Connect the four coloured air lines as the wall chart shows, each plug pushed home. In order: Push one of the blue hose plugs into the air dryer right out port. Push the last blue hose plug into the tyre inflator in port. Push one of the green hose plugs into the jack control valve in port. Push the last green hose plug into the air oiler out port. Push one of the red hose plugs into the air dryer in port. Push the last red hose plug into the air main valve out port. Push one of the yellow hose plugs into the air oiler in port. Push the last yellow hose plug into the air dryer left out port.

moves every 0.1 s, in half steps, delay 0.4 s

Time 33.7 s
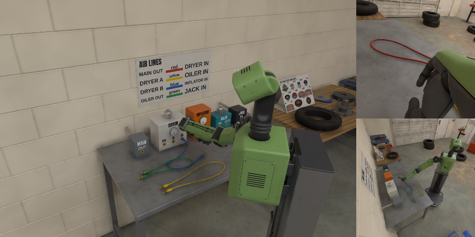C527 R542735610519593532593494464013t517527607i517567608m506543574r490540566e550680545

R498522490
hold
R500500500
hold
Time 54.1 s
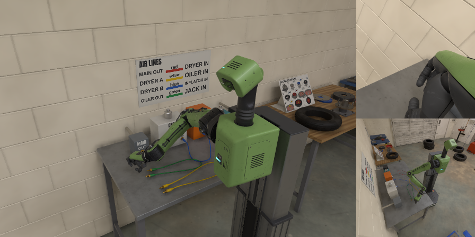C527 R444731538477596516420472554013t517527607i517567607m507544574r490540566e523668574

B429499524
B432499525
B435499524
B439500523
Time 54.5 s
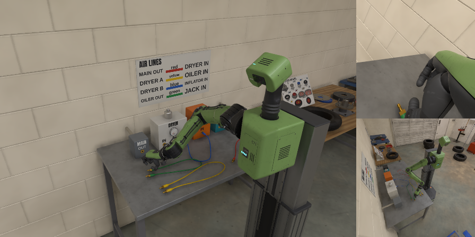C527 R465730542476596514417472548013t517527607i517567607m507544574r490540566e542669583

B444500521
B450500520
B457500518
B465500515
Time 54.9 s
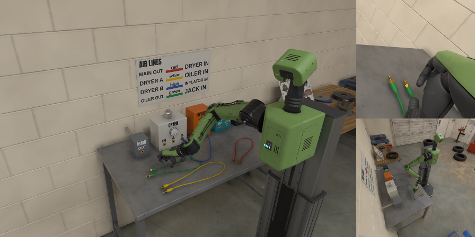C527 R488730548475596512413472541013t517527607i517567607m507544574r490540566e559669593

R498502499 B473500512
B482500508
B491500504
hold
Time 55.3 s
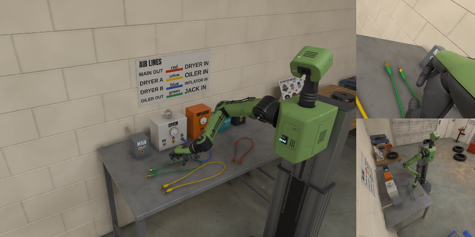C527 R501730552474596511411472537013t517527607i517567607m507544574r490540566e570669600

hold
hold
hold
hold
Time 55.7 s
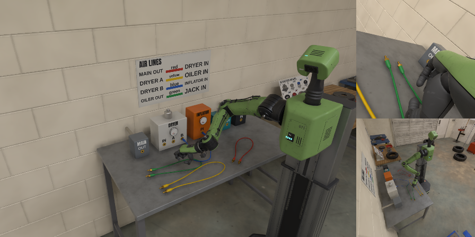C527 R505730553474596510411472535013t517527607i517567607m507544574r490540566e572668603

hold
hold
R472494505497506505500
R443488512492514510500
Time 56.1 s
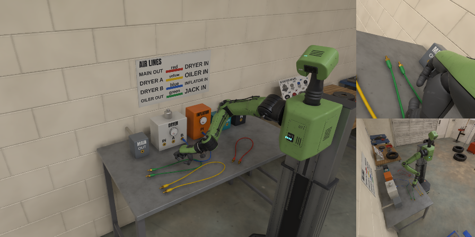C527 R504730553474596510411472535013t517527607i517567607m507544574r490540566e572668602

R413494522485524514500
R392504529475534516500
R383522535467542514500
R387538536462548512500
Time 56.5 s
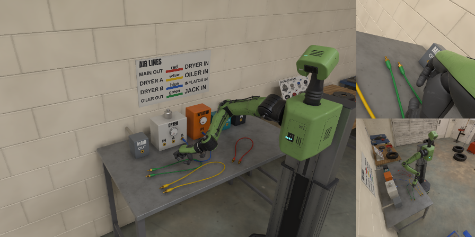C527 R500730553472596510413470538013t517527607i517567607m507544574r490540566e572671601

R405552534465546507500
R425556529469542501500
R451552520479532497500
R472540513485522498500
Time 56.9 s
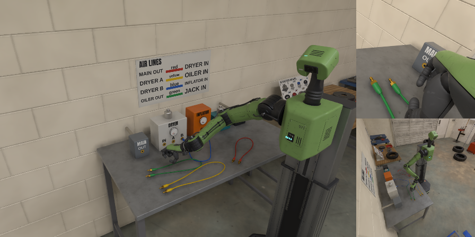C527 R478733559464593500429473565013t517527607i517567607m507544574r490540566e569686588

R490520509
R499504504498504500500
hold
hold
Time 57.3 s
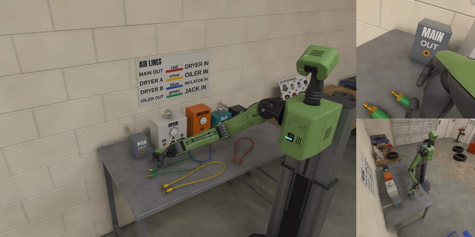C527 R463745563463593491450489586013t517527607i517567607m507544574r490540566e562694573

hold
hold
R495514497500494500500
R493528496498490499500
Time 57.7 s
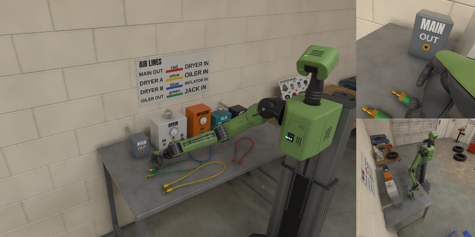C527 R463746564463592490452490587013t517527607i517567607m507544574r490540566e562694572

R493532496496496499500
R497528497495502497500
R500522498497504497500
R502516500497504497500
R500508500
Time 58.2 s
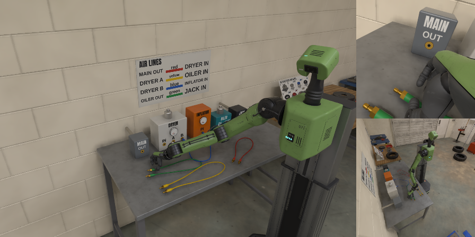C527 R462750563464593488449492586013t517527607i517567607m507544574r490540566e562695570

hold
hold
hold
Rt500504501i500495500
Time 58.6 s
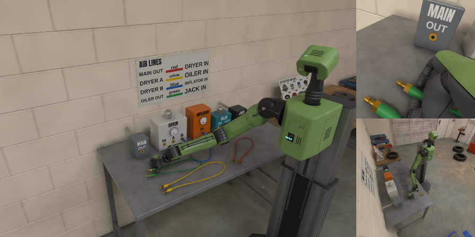C527 R462754563466593486451495587013t517528606i517567607m507544574r490540566e561696568

hold
Ri500495500
Rt500502501i501495500
Ri501495500
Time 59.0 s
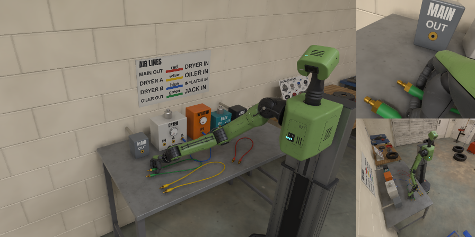C527 R462754562466593486451495587012t517528605i517567607m507544574r490540566e561696567

Rt500499501i500499500
Rt500502499i500497498r500500499
Rt500507496i501492495m500500497r500500497
Rt501512494i503488493
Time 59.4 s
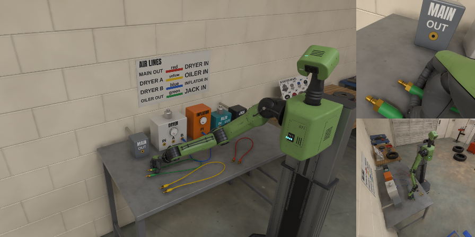C527 R462754562466593486451495587005t518532606i518560608m507544574r490540566e561696567

Ri502489494m500500497r500500497
Rt501512496i502487494m500500497r500500497
Rt500508498i500490496m500500497
Rt500505499i500492497m500500497r500500497
